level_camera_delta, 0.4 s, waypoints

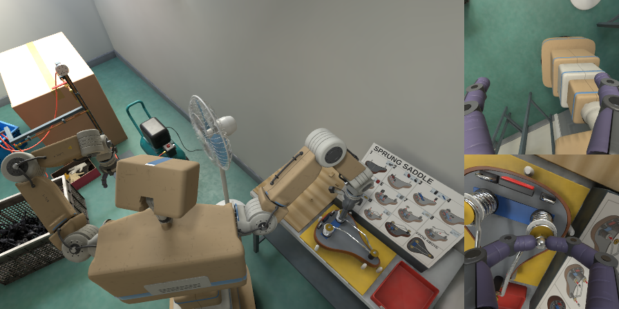R 393 1077 546, 0 100 -1, 53 1 85, 9, tips 0 -14 129, 0 12 130. L -519 939 643, 0 100 0, 99 0 13, 126, tips 0 75 146, 0 -74 147. Base. Camera 1203, -5 77 63, 100 7 0

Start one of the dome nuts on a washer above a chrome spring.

R496482501501495500508t500497500i500504500 L500500500500500500500 B500500500
